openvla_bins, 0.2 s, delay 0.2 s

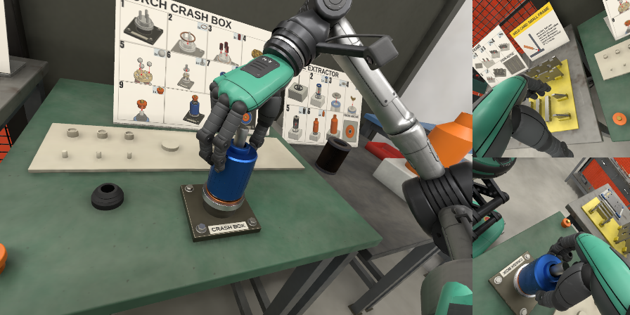R -3 -5 321, -26 82 51, -71 20 -67, 53, tips 15 12 125, 24 80 125, 7 79 126, -10 43 56, -22 42 51. L -239 -106 22, -27 82 51, 61 55 -57, 96, tips 15 12 123, 21 -106 124, 4 -106 125, -13 -107 122, -28 -104 102. Base. Head -42 14. Camera 273, 27 -82 -51

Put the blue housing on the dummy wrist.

127 129 128 122 144 139 101 128 128 128 128 128 128 128 128 128 128 128 128 128 128 128 128 128 128 128 128 128 255 128 128 128 128 128 128 128 128 128 128 128 128 128 128 128 128 128 128 128 128
